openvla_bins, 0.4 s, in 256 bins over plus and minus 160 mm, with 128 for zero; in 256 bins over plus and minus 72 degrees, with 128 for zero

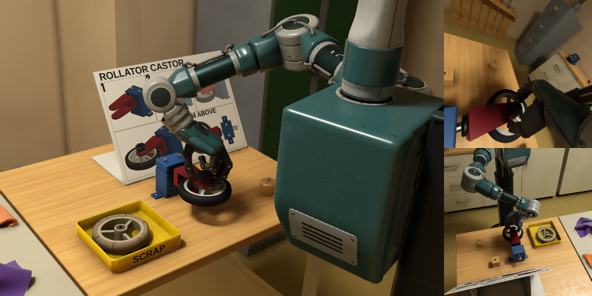R -38 60 1262, -5 90 44, 100 6 -1, 47, tips 15 15 124, 23 77 125, 6 78 125, -10 40 66, -21 39 60. Base. Camera 1538, 5 -90 -44

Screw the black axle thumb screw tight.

128 130 129 129 129 129 59 128 138 128 128 119 128 128 117 128 128 128 128 128 128 128 128 128 128
